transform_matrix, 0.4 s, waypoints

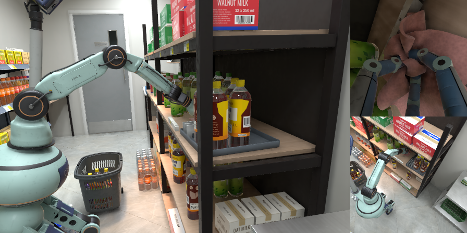R 779 122 897, 80 -5 -60, -59 3 -80, 12, tips 0 -11 145, 17 -2 146, 4 12 138. Base. Camera 292 -1009 1204, 24 94 -24, 97 -26 -4
matrix: -0.059 -0.595 0.802 0.779 -0.998 0.033 -0.049 0.122 0.002 -0.803 -0.596 0.897; gripper: 0.012; thumb: 0.000 -0.011 0.145; index: 0.017 -0.002 0.146; middle: 0.004 0.012 0.138
base: 0.000 0.000 0.000

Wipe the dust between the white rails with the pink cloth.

matrix: -0.060 -0.677 0.733 0.695 -0.998 0.037 -0.047 0.126 0.004 -0.735 -0.678 0.896; gripper: 0.026; thumb: 0.000 0.015 0.127; index: -0.023 -0.014 0.116; middle: 0.016 -0.009 0.123
